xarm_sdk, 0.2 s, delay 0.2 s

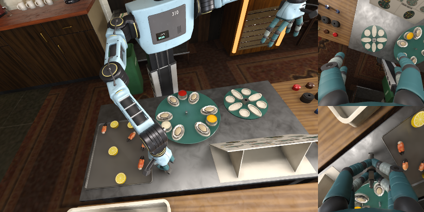R 623 -296 180, 0 0 -100, -81 -58 0, 0, tips 18 -3 129, 19 6 130, -19 11 131, -19 -10 131. L 452 355 427, 0 0 -100, 0 -100 0, 112, tips 19 66 131, 19 -66 131, -19 -66 131, -19 66 131. Base. Camera 864 -310 824, -63 14 -77, 39 91 -15
right.set_servo_cartesian([622.9, -296.1, 179.6, 180.0, -0.1, -54.3])
right.set_gripper_position(0)
right.move_thumb(18.1, -2.9, 128.9)
right.move_index(18.6, 6.1, 129.9)
right.move_middle(-18.6, 11.3, 130.6)
right.move_ring(-18.6, -9.9, 130.6)
left.set_servo_cartesian([451.6, 354.7, 427.0, -180.0, 0.1, 0.0])
left.set_gripper_position(850)
left.move_thumb(18.6, 66.1, 131.0)
left.move_index(18.6, -66.1, 131.0)
left.move_middle(-18.6, -66.1, 131.0)
left.move_ring(-18.6, 66.1, 131.0)
base.move(0.0, 0.0, 0.0)

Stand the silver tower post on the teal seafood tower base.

right.set_servo_cartesian([621.3, -294.5, 218.1, 180.0, 0.0, -54.3])
right.move_thumb(18.2, 21.8, 111.0)
right.move_index(18.6, -31.6, 98.2)
right.move_middle(-18.6, -29.0, 98.8)
right.move_ring(-18.6, 29.6, 98.0)
left.set_servo_cartesian([451.3, 354.8, 427.0, -180.0, 0.1, 0.0])
